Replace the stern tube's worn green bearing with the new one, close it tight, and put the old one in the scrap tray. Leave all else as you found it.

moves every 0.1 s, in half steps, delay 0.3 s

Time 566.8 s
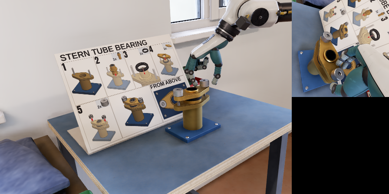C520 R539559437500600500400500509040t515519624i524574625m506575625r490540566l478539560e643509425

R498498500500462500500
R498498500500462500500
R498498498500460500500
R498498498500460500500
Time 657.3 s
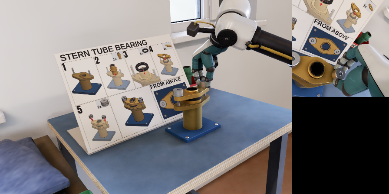C520 R539560437499600499464500593017t513531624i523562625m503563625r490542557l478542551e616543384

R502496500500512500500
hold
hold
R504496501500512498500
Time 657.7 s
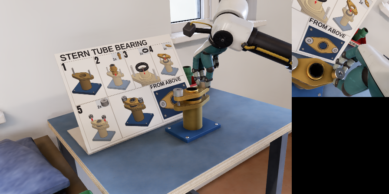C520 R539560437499600500473500596016t513531624i526561625m504563625r490543556l478542551e613544382

R504496501500522498500
R504496501500518498500
Rt513548470i493474487m501474485
hold
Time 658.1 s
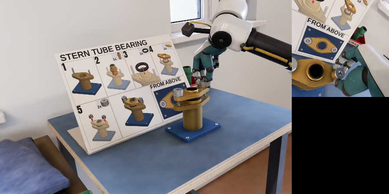C520 R539560437499600500477500597015t512531624i527560625m504563625r490543556l478542551e612544382

R506496501500502500500
R504496499
R504496499500504500500t513550469i495472486m499475486
R504496499500514500500
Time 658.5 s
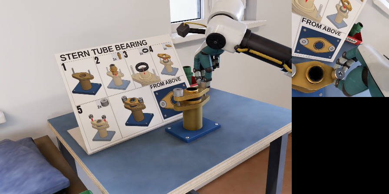C520 R539560437499600500484500599016t511531623i525561625m505563625r490543556l478542551e610544380

R504496499500522500500
R504496499498518498500
hold
Rt515549469i494472485
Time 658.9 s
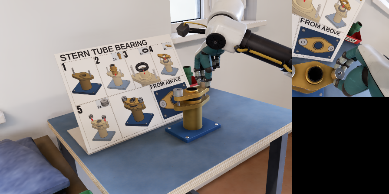C520 R539560437499600500488500599017t511530624i525561625m507563625r490543556l478542551e609544380

hold
R503496496500502500500t516550468
R503496496500512500500
R503496496500522500500
R503496496500518500500
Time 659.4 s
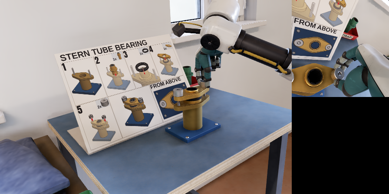C520 R539560437499600500495500600017t511530624i525561625m508563625r490543556l478542551e606544379

hold
R503496496t519550468m496474485
hold
R503496496498504500500
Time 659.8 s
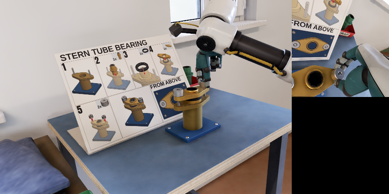C520 R539560437499600500504500600016t509531623i525561625m508563625r490543556l478542551e604544378

R503496496498514500500
R503496496500524498500t520550467m497474484
R503496496500520498500
hold
hold
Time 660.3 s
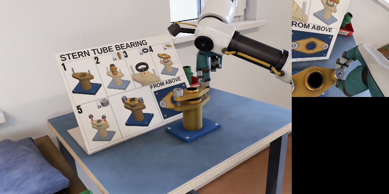C520 R539560437499600500510500599016t509531623i525561625m508563625r490543556l478542551e603544378

R503496496498514500500i494471485m500475486
R503496496500524500500
R501496496500522500500
hold
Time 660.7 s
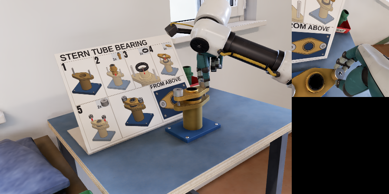C520 R539560437499600500515500599015t508531623i525561625m505562624r490543556l478542551e601544377

Ri494470484m499474485
R501496496
R501496496498504500500
R499496496498514500500i495470484m500477486
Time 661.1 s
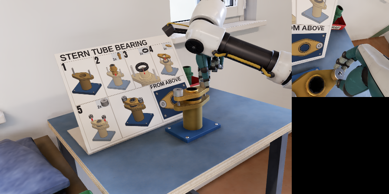C520 R539560437499600501526500597015t507532623i525561625m506562625r490543556l478542551e598543377

R499496496498522500500
R499496496500518500500
hold
hold
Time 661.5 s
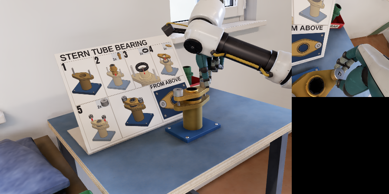C520 R539560437499600500531500595014t507532623i524562625m506561624r490543556l478542551e597543377

Rt519540479i495475489m499482490
Rt507514496i498491497m499494497
R490496499t499499500i497502500m499501500
R488496498t498497499i496504500m498503500
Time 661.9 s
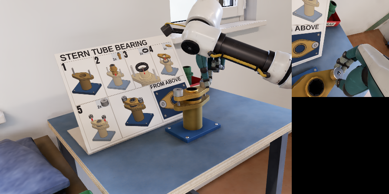C520 R540560437500600501536500593014t508532623i525562625m507561624r490543556l478542551e595543377

Rt500495500i499504500m499505500
Rt505486501i500512500m499514500r500498503l501498503
Rt506489501i499512500m499514500r500499503l500499503
Rt505494501i499505500m500508501r500498506l500498505
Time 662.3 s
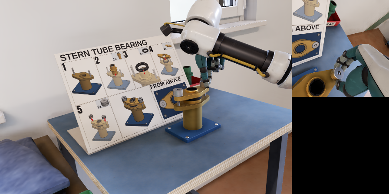C520 R540560437499600500536500593019t507530623i525565625m507563625r490543556l478542551e595543377

Rm500500501r500499504l500499503
Rt502501501
Rm500497500r500500502l501500502
Rr500500502
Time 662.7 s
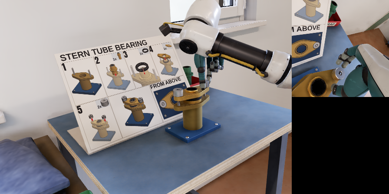C520 R539560437499600500536500593043t513518624i524576625m506577625r490541561l478540556e595543377

Rm500499500r500500502
Rr500500502l500500502
hold
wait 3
R501496496
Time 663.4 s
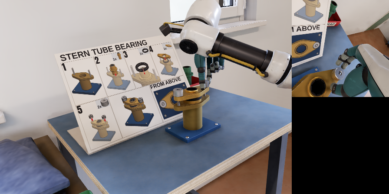C520 R539560437499600500536500593040t515519625i524575625m506574626r490541566l479539560e595543377

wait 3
R500484500500494500500t500489500i500511500m500512500
R500470500500488500500t500477500i500523500m500523500
R498462500500486500500t500471498i500528498m500529499
R500462498502486498500m500520499
R511458496509490497500
